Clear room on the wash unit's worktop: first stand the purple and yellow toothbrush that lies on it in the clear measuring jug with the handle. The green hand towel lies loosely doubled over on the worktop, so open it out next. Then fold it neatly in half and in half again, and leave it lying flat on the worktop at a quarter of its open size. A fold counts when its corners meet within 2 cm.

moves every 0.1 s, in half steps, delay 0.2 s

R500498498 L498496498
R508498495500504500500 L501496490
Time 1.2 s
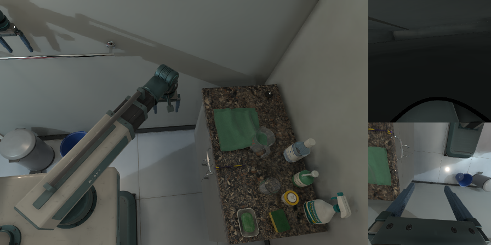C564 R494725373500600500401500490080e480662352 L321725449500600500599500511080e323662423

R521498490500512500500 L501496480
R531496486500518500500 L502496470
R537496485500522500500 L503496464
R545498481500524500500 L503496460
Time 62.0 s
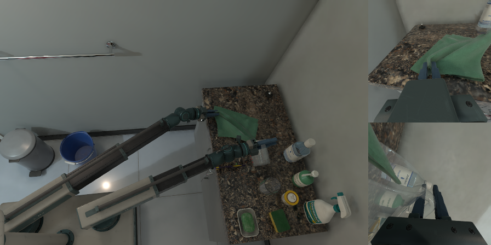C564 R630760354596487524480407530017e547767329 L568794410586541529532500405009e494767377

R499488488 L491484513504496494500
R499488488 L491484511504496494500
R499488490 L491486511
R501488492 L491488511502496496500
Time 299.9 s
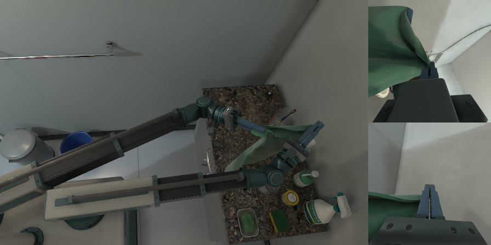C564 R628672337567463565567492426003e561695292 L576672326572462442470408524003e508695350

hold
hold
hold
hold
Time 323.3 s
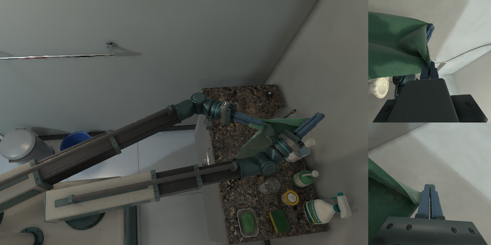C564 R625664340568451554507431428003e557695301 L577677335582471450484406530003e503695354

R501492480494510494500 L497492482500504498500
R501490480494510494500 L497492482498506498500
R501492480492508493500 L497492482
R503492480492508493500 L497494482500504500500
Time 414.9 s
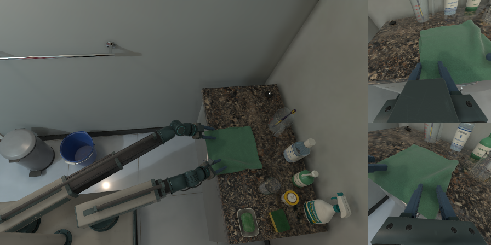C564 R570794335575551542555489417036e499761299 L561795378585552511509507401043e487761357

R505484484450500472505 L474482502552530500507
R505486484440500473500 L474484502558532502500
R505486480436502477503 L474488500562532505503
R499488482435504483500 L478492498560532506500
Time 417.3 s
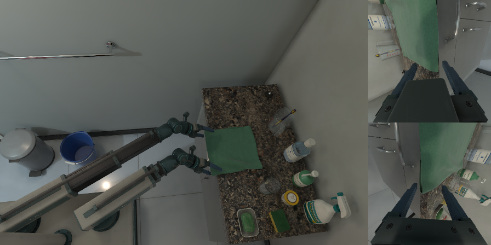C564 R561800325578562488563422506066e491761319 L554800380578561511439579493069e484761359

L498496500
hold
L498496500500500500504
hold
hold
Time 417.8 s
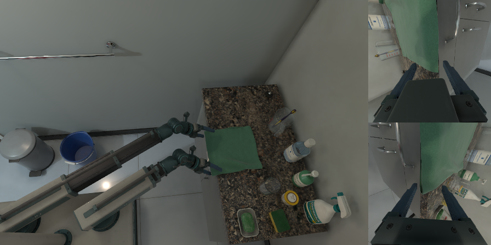C564 R561800325578562488563423507066e491761318 L554800380578562511439579493067e484761359

hold
R500496498
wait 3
R498496500500500498495 L500496498500500500495
R498496500500500498489 L502496498500500500489
R498496500
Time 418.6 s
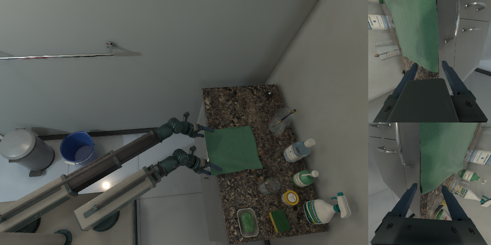C564 R561800325578562488563423507066e491761318 L554800380578562511439579493066e484761359

R500496500500500500482 L500494500502500500486
hold
R498496500 L500496498500500500500
hold
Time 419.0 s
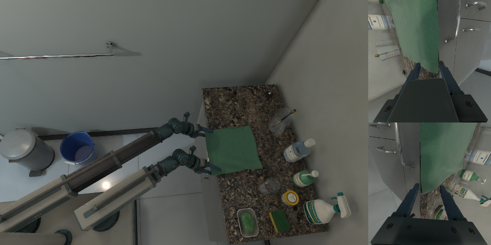C564 R561800325578562488562422507048e491761318 L555800380578561511439579493048e485761359

hold
R498496500502500500490 L498496500500500500491
hold
R498496500500500500500
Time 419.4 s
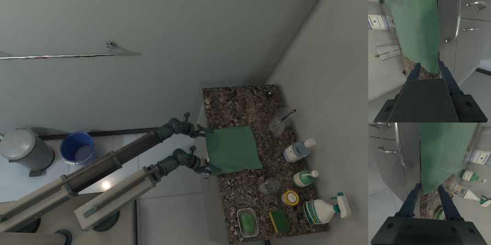C564 R561800325578562488562422507048e491761318 L555800380578561511439579493048e485761359

R498496498500500500489 L498496500500500500489
hold
hold
R500496500
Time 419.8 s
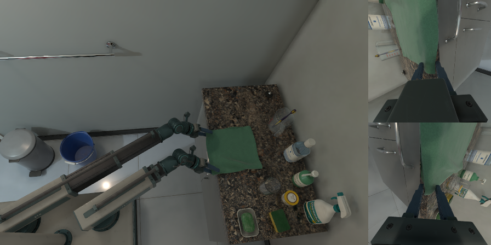C564 R561800325578562488562422506027e491761318 L555800380578561511439579493028e485761359

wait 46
R498496500500500500490 L498496498500500500490
hold
hold
R498496498
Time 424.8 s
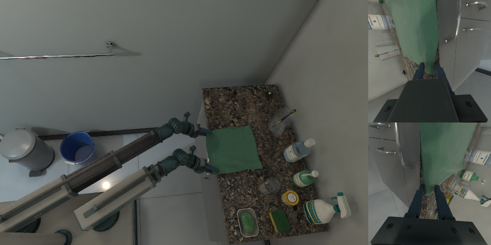C564 R561800326578562488562422506027e491761318 L555800380578561511439579493028e485761359

L498494500500500500492
hold
hold
R498496500500500500497
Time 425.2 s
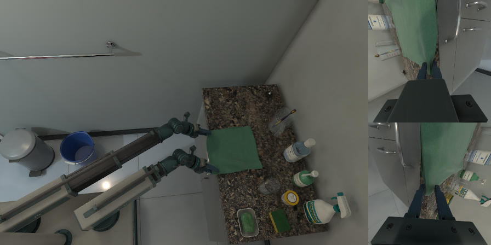C564 R561800325578562488563422506025e491761318 L555800380578561511439579493014e485761359

hold
hold
R498496498500500500493 L498496498500500500493
L498496498500500500493
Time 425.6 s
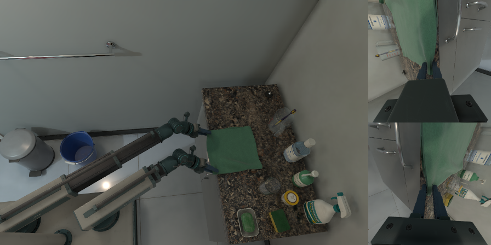C564 R561800326578562488563422506015e491761318 L555800380578561511439579493014e485761359

L500496498500500500493
hold
L498496500
hold
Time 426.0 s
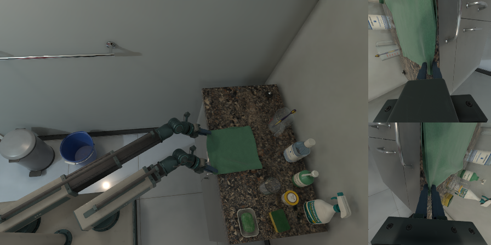C564 R561800325578562488562422506008e491761318 L555800380578561511439579493013e485761359

R498496500500500500497 L498496500500500500497
hold
hold
hold
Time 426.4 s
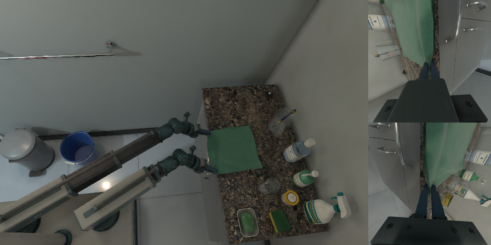C564 R561800325578562488562422506008e491761318 L555800380578561511439579493007e485761359

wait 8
R500490500500502496500 L500490500500500496500
R502484500501502492500 L500484500501500492500
R502478500501502490500 L502478500503500490500
R504474500501502488500 L504474498503500488500
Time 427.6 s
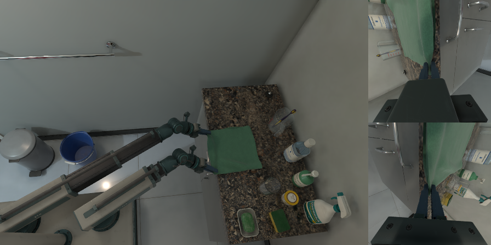C564 R561799326579560488561421506006e491761319 L555799380579560511441580493007e484761359

R504470500499502486500 L504472498501500486500
R506468500499502484500 L504468500501500484500
R506466500501502484500 L504466500501502484500
R504466500501502484500 L506464500501502484500
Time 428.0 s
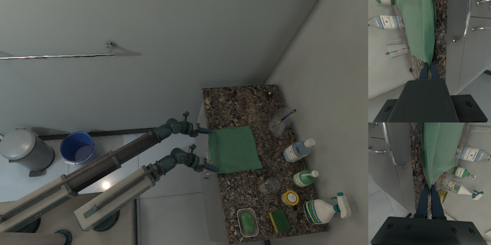C564 R562794326584552486553416505006e489761319 L556794380585552512448585494007e482761359

R504464500501502482500 L506464500501500482500
R504462500501502482500 L504462498503500482500
R504464498499502484500 L502462498503500484500
R504464498499502484500 L502464500501500484500
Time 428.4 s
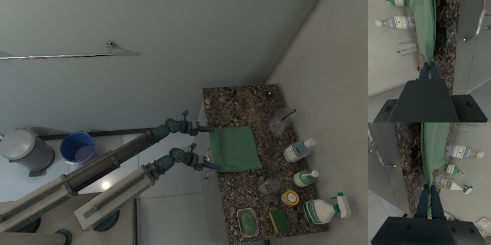C564 R564788326590542485543410503006e487761320 L558788380590542512459591495006e481761359

R504466498501502484500 L504466500501500486500
R504468498501502486500 L502468500501500486500
R504472498501502488500 L502470498501500488500
R502476500501500488500 L502474500501500490500
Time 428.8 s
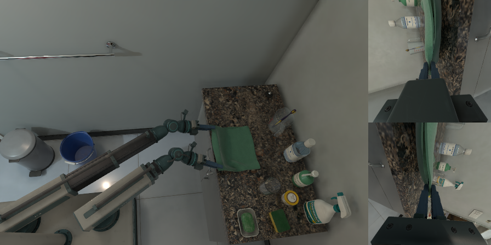C564 R565782326593532484533406503006e486761321 L559782380594532512469595497006e479761359

R500482500 L500482498500500494500
hold
L498494498500500498500
L498494500
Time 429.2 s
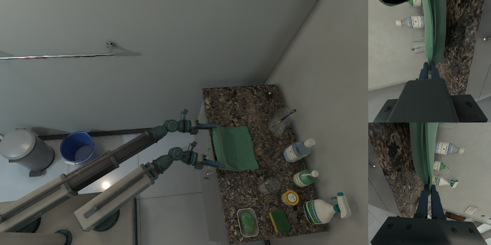C564 R566778326595526484527404503006e486761321 L559778380596526512474597497006e478761358

hold
L498494500
R498490498e502492502 L498488498e502492500
R498478498e502480502 L498478498e502480500
R498464498e502468502 L498464498e502468500
R498454500e500462502 L498454500e502462500
R498444500e500458502 L498444500e500458500
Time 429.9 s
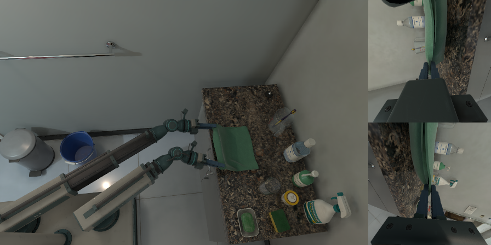C564 R566777326595526484527404503006e486760321 L559776380596526512474597497006e478760358

R498442498e500458502 L498442500e500458500
R498444498e500456502 L498444498e500456500
R498446498e500458502 L498444498e500458500
R498448500e500458502 L498446498e502458500
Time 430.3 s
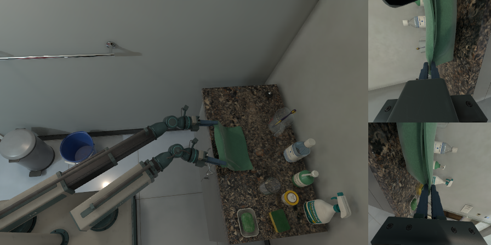C564 R566767326595525484526403503006e486750321 L559766381596525512475597497006e478750359

R498446500e500456502 L498446500e502456500
R498448498e502458502 L498448500e502458500
R498448498e500458502 L498448500e502458500
R498446498e500456502 L498446498e502456500
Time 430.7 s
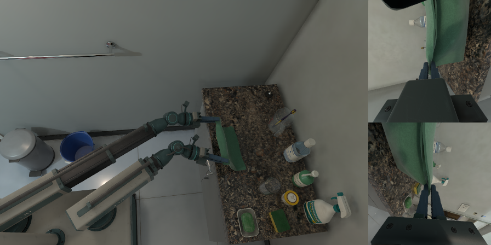C564 R566756326596525484526403503006e486740321 L559756381596524512476597497006e478740358

R498448498e502456502 L498448498e502456500
R498446498e502458502 L498446498e502458500
R498446500e502458502 L498446498e502458500
R498452500e502458502 L498452500e502458500
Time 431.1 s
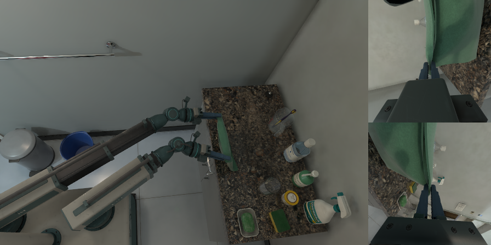C564 R566746326596525484526403503006e486730321 L559746381596525512476597497006e478730358

R498462498e504458502 L498462500e504458502
R498476498e502474502 L498474498e502474500
hold
hold
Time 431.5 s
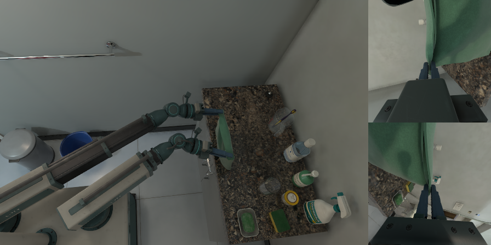C564 R566737326595526484527404503006e486721321 L559737381596526512475597497006e478721359

L498496500
hold
hold
hold
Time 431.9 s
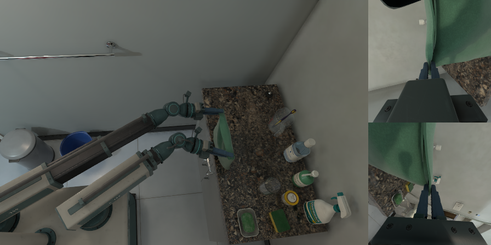C564 R566737326595526484527404502006e486720321 L559736380596526512474597497006e478720358

R498494498
hold
hold
hold
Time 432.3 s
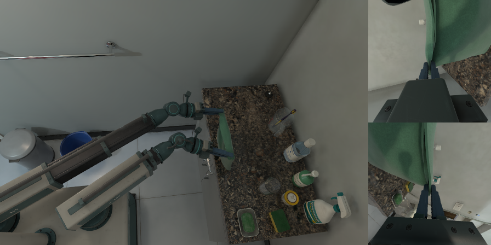C564 R566737326595526484527404503006e486720321 L559736381596526512474597497006e478720359

hold
hold
hold
hold
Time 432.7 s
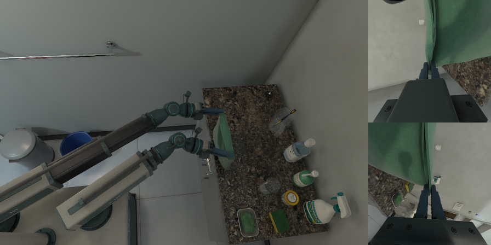C564 R566737326595526484527404503006e486720321 L559736381596526512474597497006e478720359

hold
hold
hold
R492492505500502498500 L492492505500502498500
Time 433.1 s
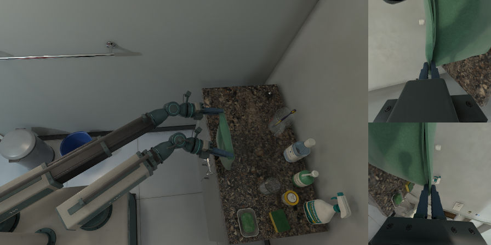C564 R566737326595526484527404503006e486720321 L559736381596526512474597497006e478720359

R487490511500504498500 L487490511
R483490515500504498500 L483490515500504498500
R483490515498504498500 L481490515500504498500
R479490518498504498500 L479490518500504498500
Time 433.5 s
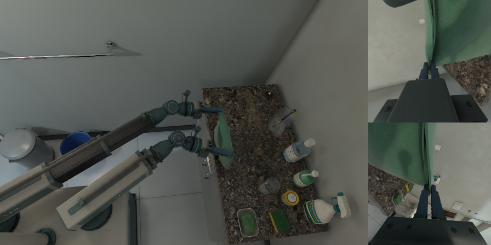C564 R564736328595525483526403502006e485720322 L558736382596525511475597497006e477720360

R477492518500504498500 L477490518498504498500
R475492518500504498500 L475490518498504498500
R475492518498504498500 L475492516500504498500
R471494518498504500500 L471492518500504498500
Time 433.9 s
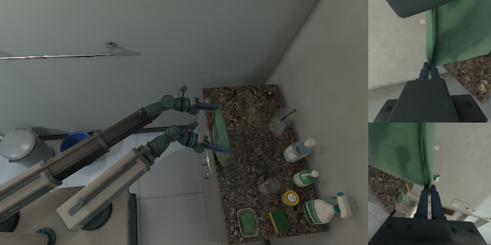C564 R560735332595524480525403502006e482720327 L554735386597524508476597497006e473720366

R469496516500504500500 L469494516498506500500
R465496515500506500500 L465496515
R461498515500506502500 L463498517500504502500
R459500513500504502500 L463500515500506502500
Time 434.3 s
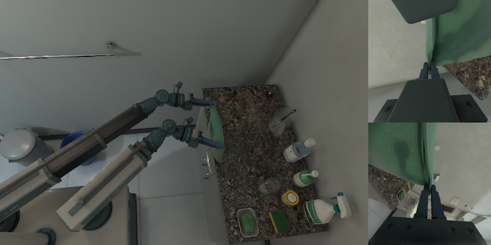C564 R554735336594524477525403502006e478720332 L548735390597523504477597497006e468720371

R461500511498502504500 L465500513498504502500
R473502506498502504500 L473500506498502502500
R486504503500504504500 L484504501500502504500
R494508500500502506500 L492508497500500506500
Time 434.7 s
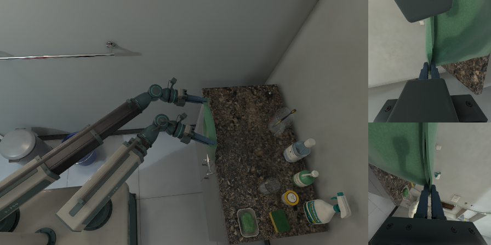C564 R546736340593525473526404503006e472720336 L540736394597525501475597497006e461720376

R496516496499502510500 L496514496499500508500
R499522490499500514500 L499520492499500512500
R501526490499500516500 L501526490499500514500
R501528488499500518500 L501528488499498516500
